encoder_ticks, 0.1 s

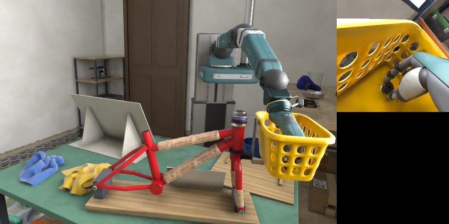R joints -1 75 45 23 0, 836 23 936, 0 0 -100, 100 1 0, 2, tips 4 33 125, 27 57 125, 7 44 70. Torso joints 756. Base. Camera 1439 -321 1234, -97 2 -26, 2 100 2
2041,2906,2555,2311,2047,2,4,33,125,27,57,125,7,44,70,756,0,0,2048

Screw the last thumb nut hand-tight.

2041,2907,2554,2312,2047,0,5,39,123,27,53,123,7,44,70,756,0,0,2048
